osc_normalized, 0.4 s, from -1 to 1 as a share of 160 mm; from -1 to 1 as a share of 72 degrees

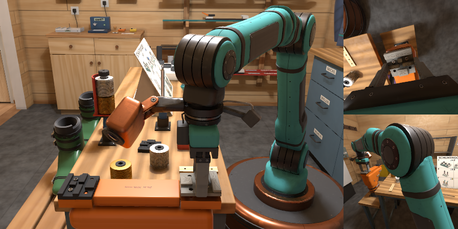R 850 -183 961, 0 0 -100, 94 35 0, 68. Camera 1338 -54 1292, -87 -33 -37, -36 93 1

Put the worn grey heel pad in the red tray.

[-0.078, -0.020, 0.154, 0.000, 0.000, 0.000, -0.05]
